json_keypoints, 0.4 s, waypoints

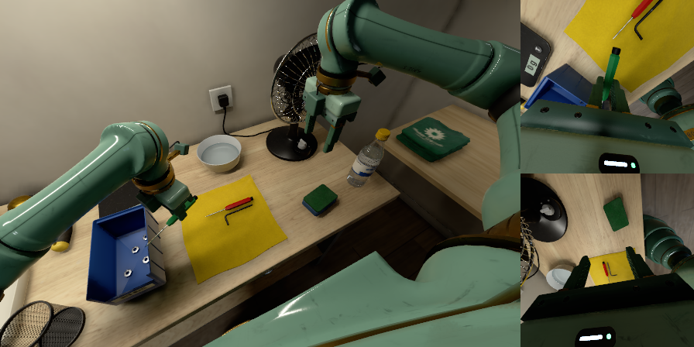R 389 -311 251, 0 0 -100, -100 0 0, 65. L 411 45 132, 0 0 -100, -85 -53 0, 15. Base. Head -25 50. Camera 115 -33 555, 58 -27 -77, -42 -91 0
{"right": {"points": [389.0, -310.9, 371.2, 431.8, -311.2, 251.3, 347.0, -311.3, 251.1]}, "left": {"points": [410.7, 44.3, 251.6, 396.0, 35.3, 131.6, 425.5, 53.8, 131.7]}, "base": [0.0, 0.0, 0.000], "head": [-0.437, 0.871]}

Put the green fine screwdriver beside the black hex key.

{"right": {"points": [389.1, -311.2, 371.2, 431.9, -311.3, 251.4, 347.1, -311.5, 251.1]}, "left": {"points": [411.6, -78.7, 190.6, 397.4, -80.4, 70.6, 426.3, -77.7, 70.6]}, "base": [0.0, -0.1, 0.000]}
